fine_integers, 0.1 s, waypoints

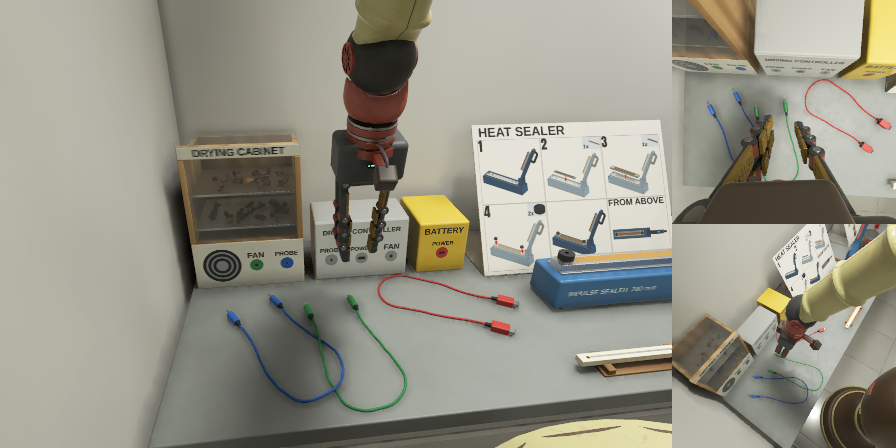R 566 84 149, 22 2 -97, 8 -100 0, 34. Base. Camera -5 203 461, 89 -13 -44, -14 -99 0
56601,8449,14934,-31064,-1266,-3533,3412,0,0,0

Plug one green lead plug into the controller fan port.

57066,8323,14191,-31030,-1365,-3735,3410,50,55,10
